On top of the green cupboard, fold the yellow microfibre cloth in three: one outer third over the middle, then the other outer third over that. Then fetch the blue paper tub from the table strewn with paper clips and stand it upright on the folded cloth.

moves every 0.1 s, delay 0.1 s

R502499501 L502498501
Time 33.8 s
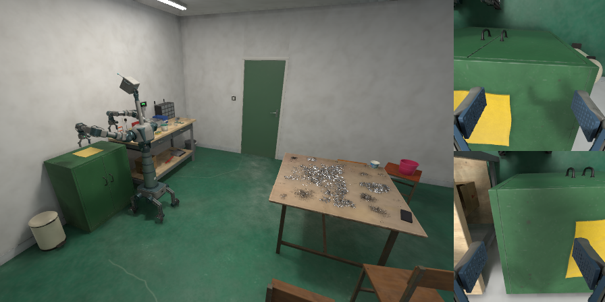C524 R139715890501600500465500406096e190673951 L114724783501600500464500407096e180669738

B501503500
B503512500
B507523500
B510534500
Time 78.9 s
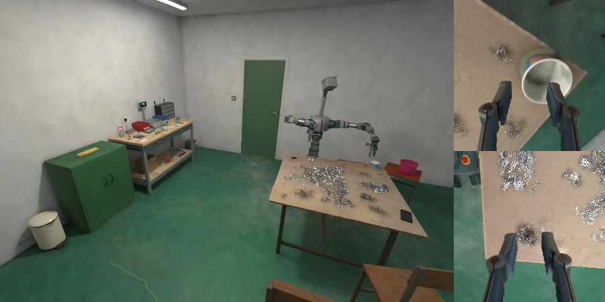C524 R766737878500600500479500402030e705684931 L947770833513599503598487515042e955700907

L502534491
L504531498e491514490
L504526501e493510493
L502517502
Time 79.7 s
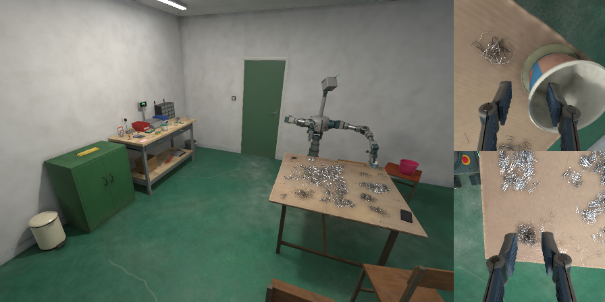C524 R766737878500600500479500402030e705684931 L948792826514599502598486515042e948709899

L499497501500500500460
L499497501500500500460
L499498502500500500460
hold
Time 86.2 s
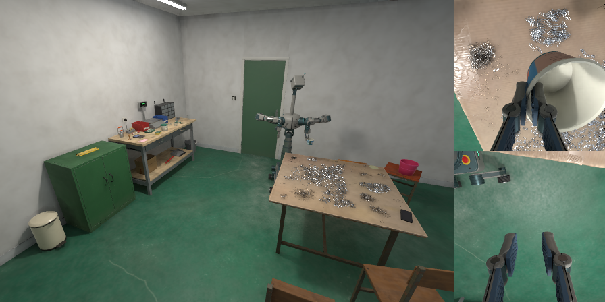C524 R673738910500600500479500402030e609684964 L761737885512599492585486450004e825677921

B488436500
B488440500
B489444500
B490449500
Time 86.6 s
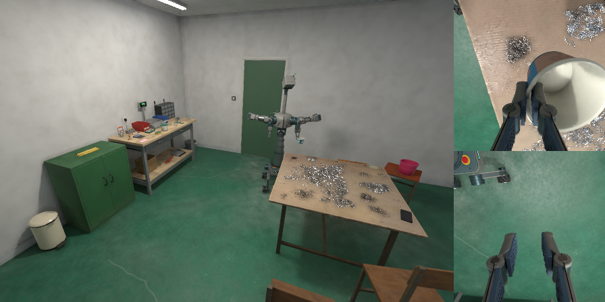C524 R642738920500600500480500402030e582684973 L730737896512599492585486450004e798677931

B491453501
B492458501
B494465500
B495471500
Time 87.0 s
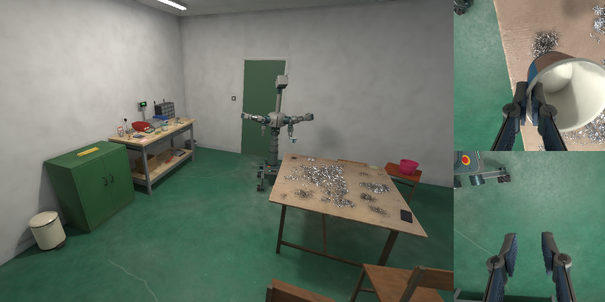C524 R622738927500600500480500402030e563684979 L710737903512599492585486450004e778677938

B496477500
B497484500
B498491500
B500496500
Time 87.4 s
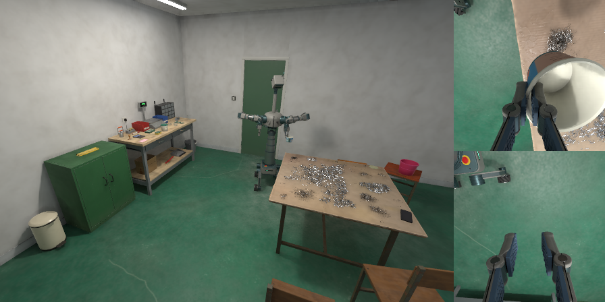C524 R612738930500600500480500402030e553683982 L700737906512599492585486450004e768677941

B503497498
B508494495
B513488492
B518483489
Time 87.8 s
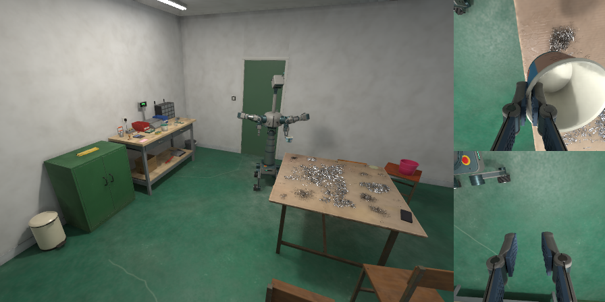C524 R611737930499600500479499402030e550683982 L699737905511599492585486449004e765677939

B523479486
B528476484
B532472481
B535469478
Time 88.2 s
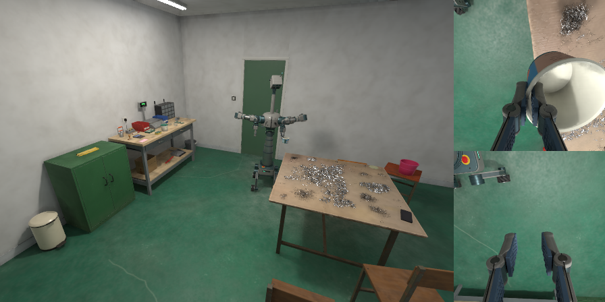C524 R596737924499600500475500403030e537684980 L682737896511599492583486446004e750677927

B539466476
B542463474
B545459472
B548457471
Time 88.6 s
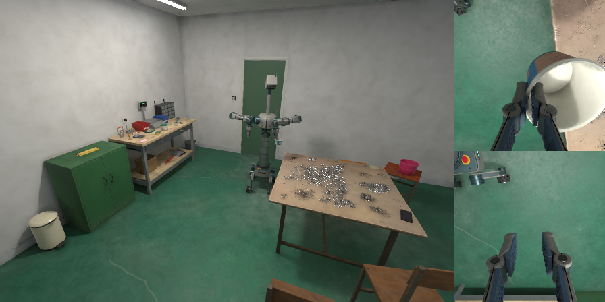C524 R571737916499600500468500405030e517684976 L655737881511599491579486440004e725677908

B550455469
B551453468
B553452467
B554452467
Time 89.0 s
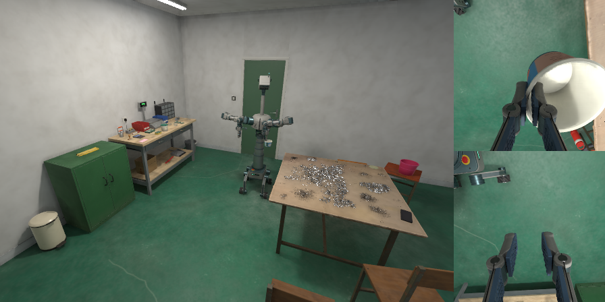C524 R538738908500600500459500409030e490684973 L619737866510599490573486433004e691677886

B553451467
B553451467
B553452467
B551454468
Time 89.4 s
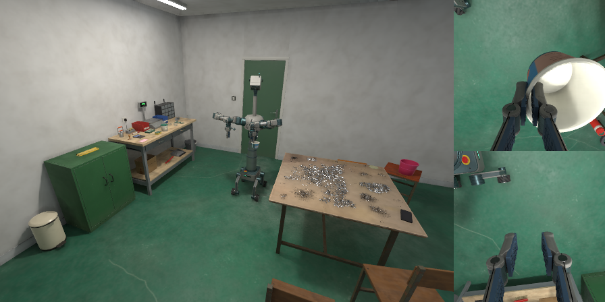C524 R502737903500600500450500413030e460684973 L577737853509599489566486426004e652677865

B550455469
B548457471
B545459472
B542462474
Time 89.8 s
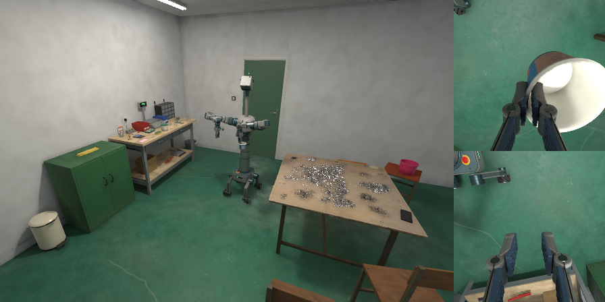C524 R471738902500600500443500418030e432684975 L542737845508599488559486421004e613677850

B540465476
B536468478
B532471480
B528475483
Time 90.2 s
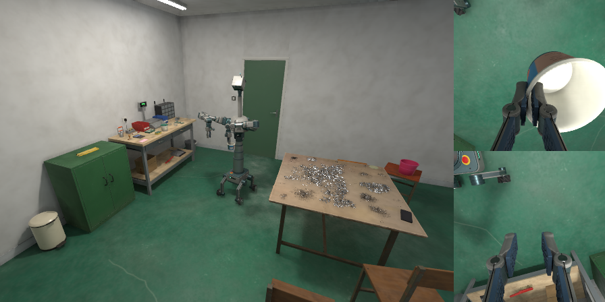C524 R439738903500600500436500423030e411684978 L505737841507599488552486416004e582677841

B523480486
B518484489
B514488491
B509493494
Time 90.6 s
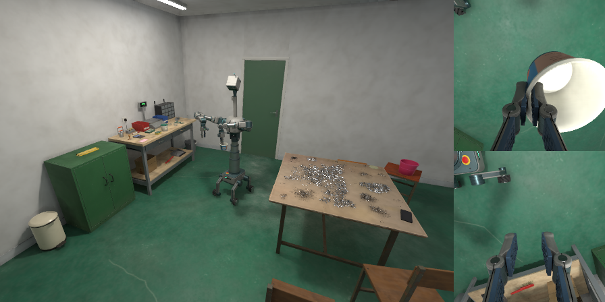C524 R423738905500600500433500426030e398684981 L486737840507599487548486414004e563677836

B504497498
B503500498
B507501495
B514502492
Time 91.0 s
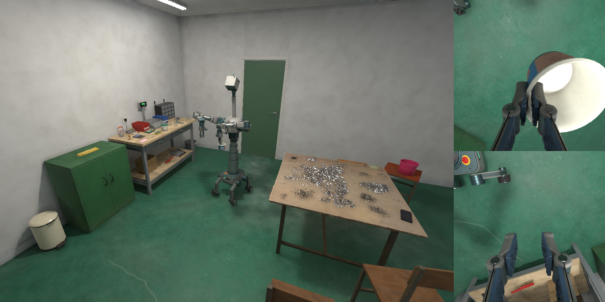C524 R420737906500600500432500427030e395683981 L482737840506599487547486413004e558677834

B521503489
B527503485
B533504481
B539504477
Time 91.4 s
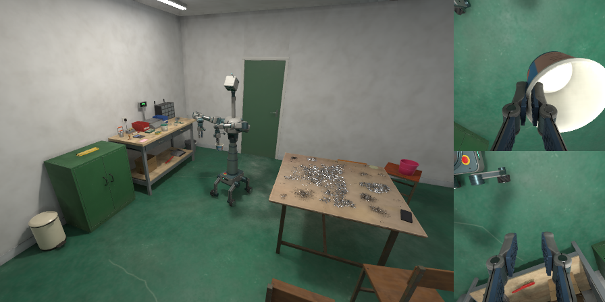C524 R413737902500600500430500429030e391684979 L474737834506599487544486411004e549677826

B544505474
B549506472
B554507469
B558506466
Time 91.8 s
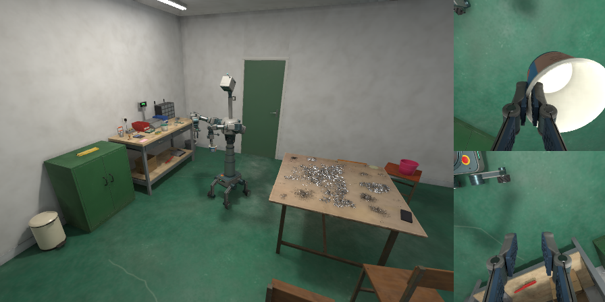C524 R399737895500600500424500435030e383684974 L454737823505599487537486408004e528677809

B561506464
B564507463
B568508461
B570507460
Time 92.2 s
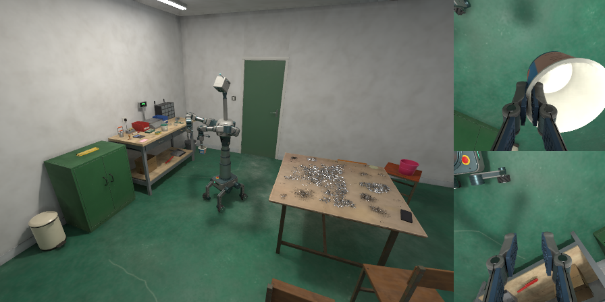C524 R378737887499600500418500443030e371684967 L425737809503599486527486405004e497677788

B571507459
B571507458
B572507458
B572507458
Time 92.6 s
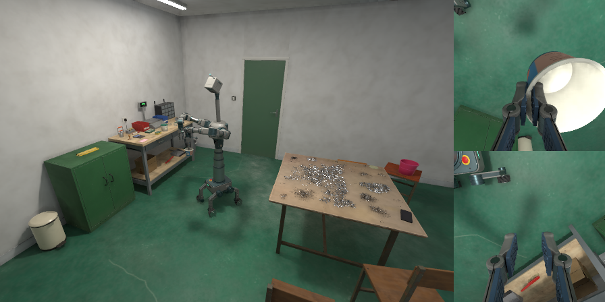C524 R353737880500600500411500454030e355684961 L389737797502599486515486402004e459677767

B572507458
B571507459
B568507461
B566507462
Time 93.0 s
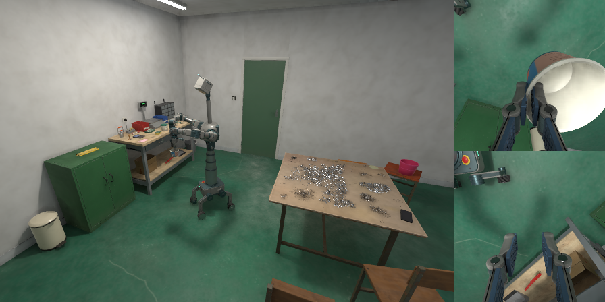C524 R329737877500600500407500464030e339684957 L356737791500599486504486401004e417677752

B563507463
B559507465
B555506468
B551506471
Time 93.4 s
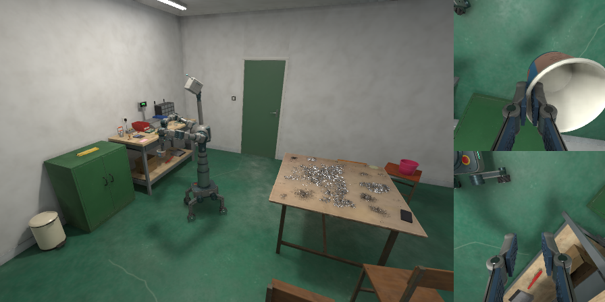C524 R303738877500600500403500476030e325684955 L318737788498599486491486401004e379677742

B547506473
B541505476
B536504479
B530503482
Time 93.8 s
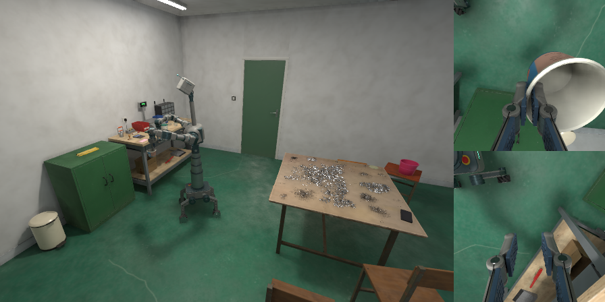C524 R285738879500600500401500485030e314684955 L293737788497599486483486402004e350677738

B524503486
B518502490
B511502493
B505501497
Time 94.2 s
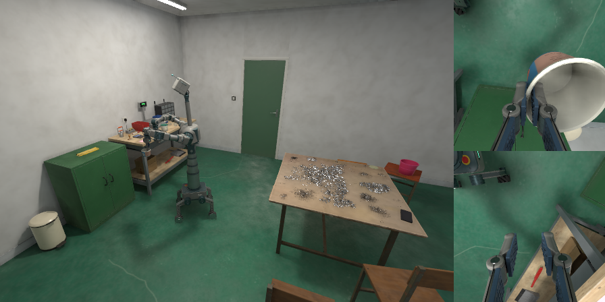C524 R276738881500600500401500489030e308684955 L280737790497599486479486403004e334677737

B503501498
B507502497
B514504494
B520506491
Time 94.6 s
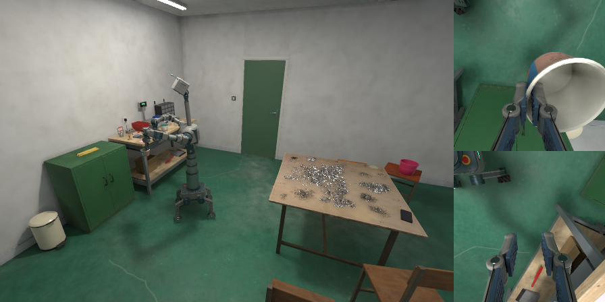C524 R275737881499600500400499490030e306684955 L278736790496599486478486404004e330677736

B526508489
B532510486
B538511483
B543513481
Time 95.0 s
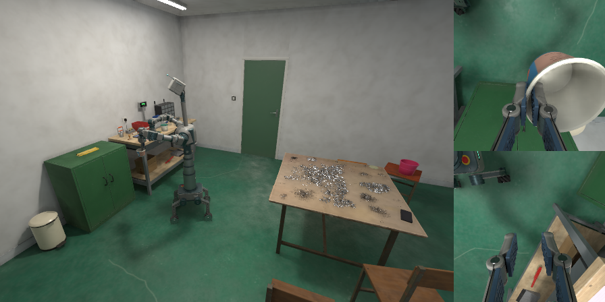C524 R265738880500600500400500493030e299684952 L265737789496599486474486404004e316677733

B548514479
B553515476
B557516475
B561517474
